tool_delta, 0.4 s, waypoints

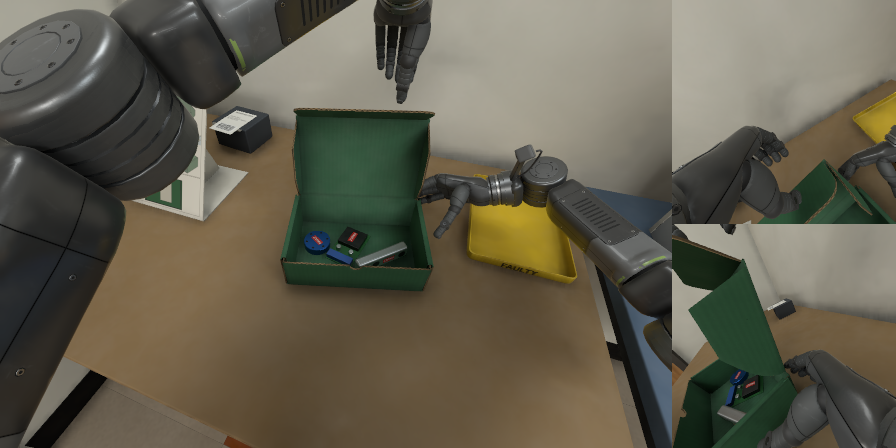R 167 424 429, -76 50 -42, -49 0 87, 96, tips 15 -12 123, 21 106 124, 4 106 125, -12 107 122, -27 101 104. L 107 188 480, 1 100 5, -24 6 -97, 49, tips 15 -15 124, 21 -79 125, 4 -79 125, -12 -79 121, -28 -81 109. Base. Head 0 37. Camera 1263, 0 73 69, 100 0 0

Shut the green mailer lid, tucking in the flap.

R500500501t500500500i500500500m500500500r500500500l499503498 L497491504502500499499t500500500i500500500m500500500r500501500l500500500 B500500500
